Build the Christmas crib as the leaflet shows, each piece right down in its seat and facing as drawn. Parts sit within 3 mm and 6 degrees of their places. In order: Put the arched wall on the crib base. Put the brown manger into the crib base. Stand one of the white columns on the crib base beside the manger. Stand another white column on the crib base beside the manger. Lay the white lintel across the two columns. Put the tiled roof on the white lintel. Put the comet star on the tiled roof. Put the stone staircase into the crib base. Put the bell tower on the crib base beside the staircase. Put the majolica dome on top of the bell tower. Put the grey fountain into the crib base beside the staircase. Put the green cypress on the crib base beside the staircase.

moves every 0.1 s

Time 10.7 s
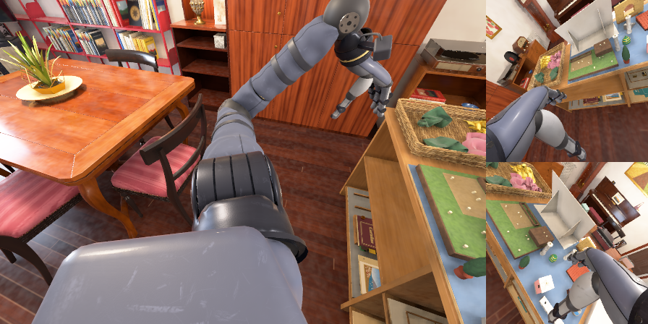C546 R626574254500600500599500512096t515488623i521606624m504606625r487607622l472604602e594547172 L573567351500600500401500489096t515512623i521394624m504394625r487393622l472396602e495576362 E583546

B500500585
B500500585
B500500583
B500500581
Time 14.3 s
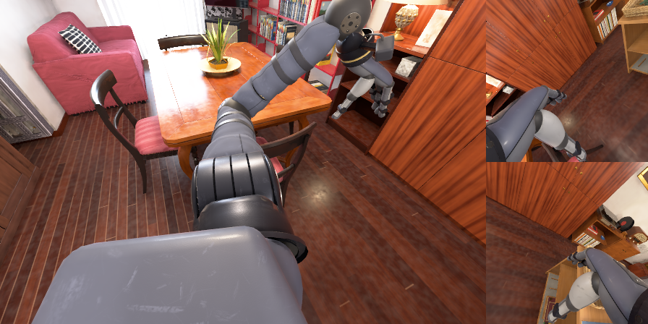C546 R626574253500600500599500512096t515488623i521606624m504606625r487607622l472604602e593547172 L573567350500600500401500489096t515512623i521394624m504394625r487393622l472396602e495575362 E583546

B548500500
B541500500
B533500500
B524500500
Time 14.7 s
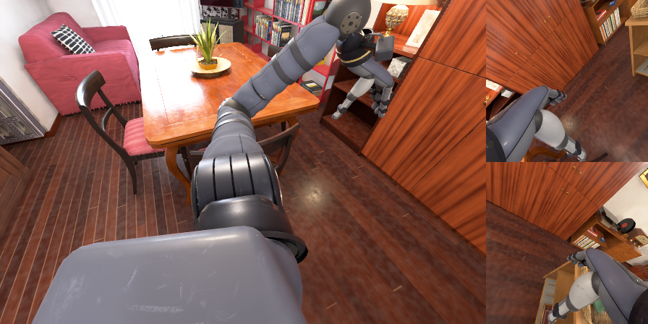C546 R626574253500600500599500512096t515488623i521606624m504606625r487607622l472604602e593547172 L573567350500600500401500489096t515512623i521394624m504394625r487393622l472396602e495575362 E583546

B515500500
hold
hold
hold
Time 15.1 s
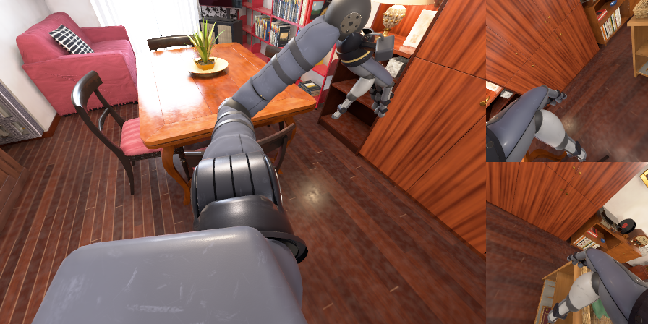C546 R626574253500600500599500512096t515488623i521606624m504606625r487607622l472604602e594547172 L573567350500600500401500489096t515512623i521394624m504394625r487393622l472396602e495575362 E583546

hold
hold
hold
hold
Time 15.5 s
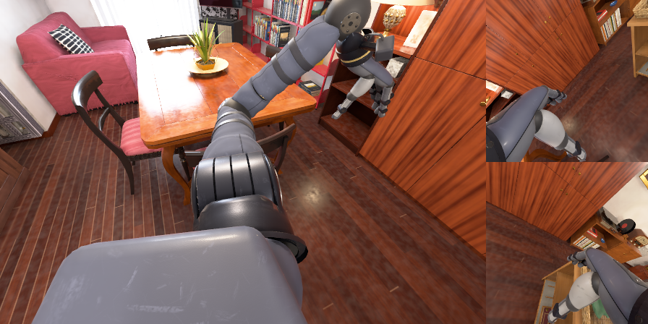C546 R626574253500600500599500512096t515488623i521606624m504606625r487607622l472604602e594547172 L573567350500600500401500489096t515512623i521394624m504394625r487393622l472396602e495575362 E583546

hold
hold
E491500
E473500
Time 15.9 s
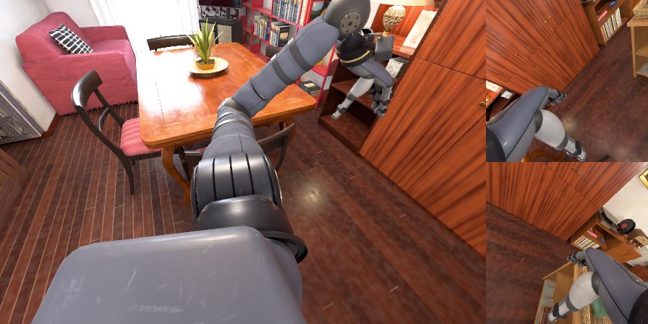C546 R626574254500600500599500512096t515488623i521606624m504606625r487607622l472604602e594547172 L572567351500600500401500488096t515512623i521394624m504394625r487393622l472396602e494575362 E583546

E449499
E424498
E400498
E379498
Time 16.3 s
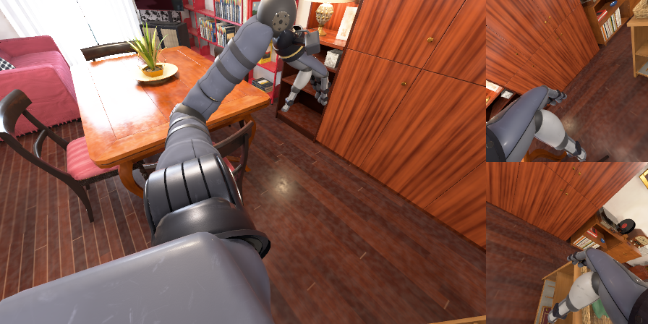C546 R613574288500600500592500540096t515488623i521606624m504606625r487607622l472604602e605547201 L535567366500600500408500461096t515512623i521394624m504394625r487393622l472396602e457575355 E566545

E360498
E344497
E331497
E323496
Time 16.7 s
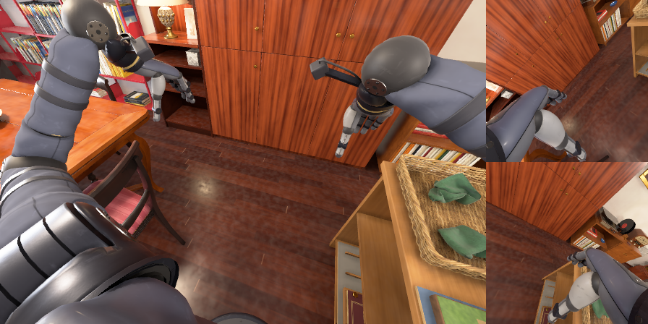C545 R552574343500600500549500587096t515488623i521606624m504606625r487607622l472604602e599547269 L443567358500600500450500413096t515512623i521394624m504394625r487393622l472396602e387576302 E529545

E319496
E320496
E325497
E334497
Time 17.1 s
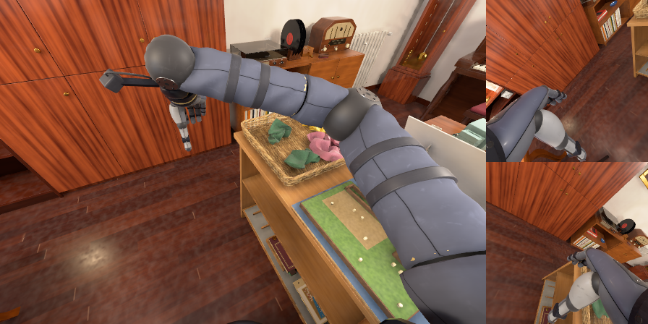C544 R454575345500600500474500596096t515488623i521606624m504606625r487607622l472604602e539548326 L366568279500600500526500403096t515512623i521394624m504394625r487393622l472396602e366576200 E484544

E347497
E364498
E383498
E406498
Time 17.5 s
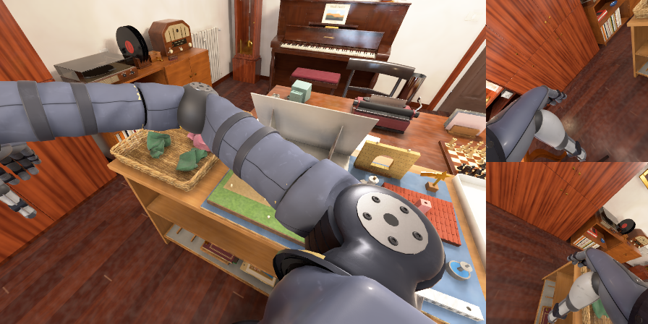C544 R393575296500600500422500563096t515488623i521606624m504606625r487607622l472604602e473548330 L360568190500600500578500437096t515512623i521394624m504394625r487393622l472396602e406576126 E449543

E431499
E457499
hold
hold
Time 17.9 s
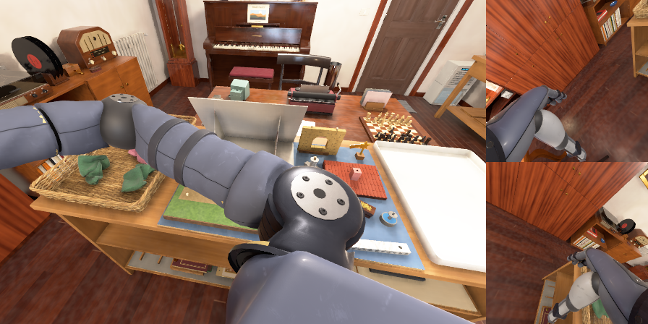C543 R379575267500600500409500542096t515488623i521606624m504606625r487607622l472604602e449548320 L373568157500600500591500458096t515512623i521394624m504394625r487393622l472396602e433577106 E435543

hold
hold
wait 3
R500498500 L500498500
R500493500e500493500 L500492500e500493500
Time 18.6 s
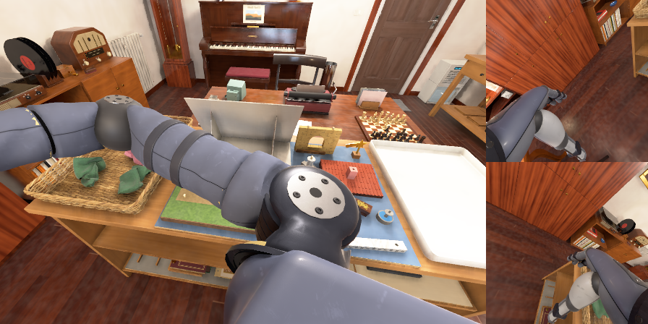C543 R378575266500600500409500541096t515488623i521606624m504606625r487607622l472604602e448548319 L373568156500600500591500458096t515512623i521394624m504394625r487393622l472396602e434576105 E434543

R500486500e500485500 L500486500e500486500
R501480500e500480500 L501480500e500480500
R501475500e500478500 L501475500e500476499
R500473500e500476499 L501473500e499474499
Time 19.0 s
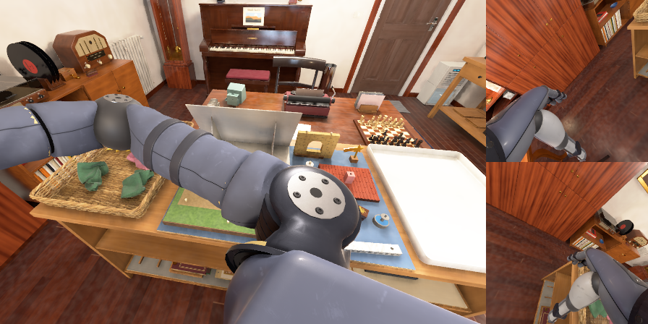C543 R378574266500600500409500541096t515488623i521606624m504606625r487607622l472604602e448547319 L373567156500600500591500458096t515512623i521394624m504394625r487393622l472396602e434575105 E434543

R500479500e500479500 L500479501e500479500
R500480500e500480500 L500480501e500480500
R500479501e500479500 L500479500e500479500
R501480501e500480500 L500480500e500481500
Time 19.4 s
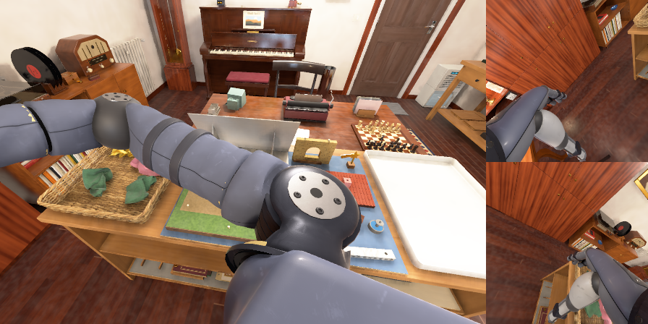C543 R378573266500600500409500541096t515488623i521606624m504606625r487607622l472604602e448547319 L374566156500600500591500458096t515512623i521394624m504394625r487393622l472396602e434575105 E434543

R501481500e500481500 L500481500e500481500
R500482500e500482500 L500482500e500482500
R500482500e500482500 L500482500e500482500
R500482500e500482500 L500482500e500482500
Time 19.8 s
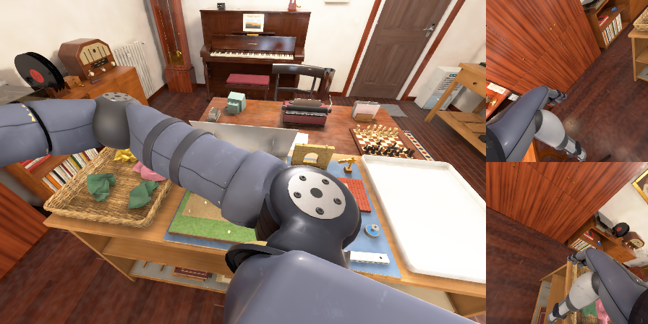C543 R378573266500600500409500541096t515488623i521606624m504606625r487607622l472604602e448547319 L373566156500600500591500458096t515512623i521394624m504394625r487393622l472396602e434574105 E434543

R500482500e500482500 L501482500e500482500
R500483500e500483500 L501482500e500483500
R501483500e500483500 L501483500e500483500
R501484500e500484500 L500484500e500484500
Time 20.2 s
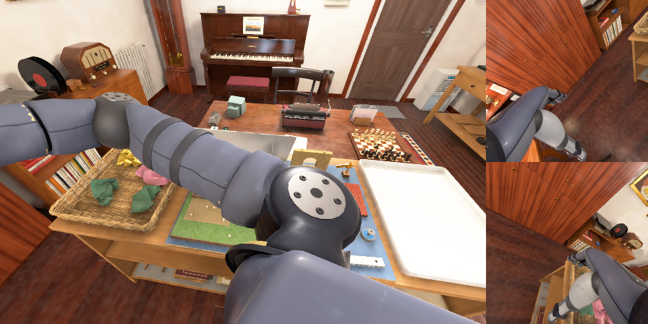C543 R378573266500600500409500541096t515488623i521606624m504606625r487607622l472604602e448547319 L374566156500600500591500458096t515512623i521394624m504394625r487393622l472396602e434574105 E434543

R500487500e500486501 L500487501e500488501
R500493500e500490501 L500493501e501493502
R500498501 L500498500
hold
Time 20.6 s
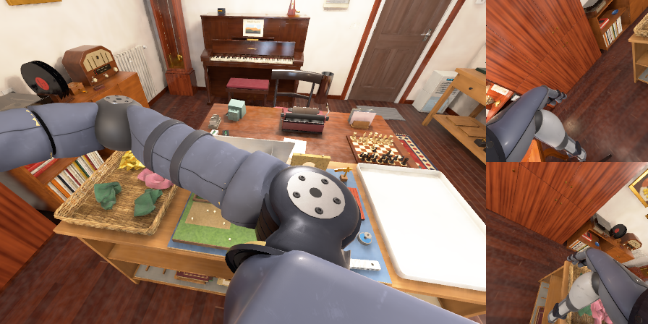C543 R378576266500600500409500541096t515488623i521606624m504606625r487607622l472604602e448548319 L373569156500600500591500458096t515512623i521394624m504394625r487393622l472396602e434577106 E434543

hold
hold
R502499502500501500500
R513500513497507499500e509493513
